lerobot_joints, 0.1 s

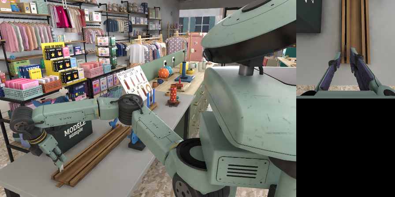R joints 53 107 -93 82 -90 106 132, 768 -206 82, -11 -39 -91, -96 27 0, 24. Torso joints 619. Base. Camera 305 430 586, 12 -94 -33, -99 -13 -1
{"j1.pos": 52.9, "j2.pos": 107.2, "j3.pos": -93.2, "j4.pos": 82.1, "j5.pos": -90.1, "j6.pos": 105.7, "j7.pos": 132.2, "grip.pos": 20, "t1.pos": 618.6, "forward.pos": 0.0, "left.pos": 0.0, "turn_left.pos": 0.0}

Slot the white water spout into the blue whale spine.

{"j1.pos": 52.9, "j2.pos": 107.0, "j3.pos": -93.3, "j4.pos": 82.1, "j5.pos": -90.2, "j6.pos": 105.5, "j7.pos": 132.2, "grip.pos": 20, "t1.pos": 618.7, "forward.pos": 0.0, "left.pos": 0.0, "turn_left.pos": 0.0}
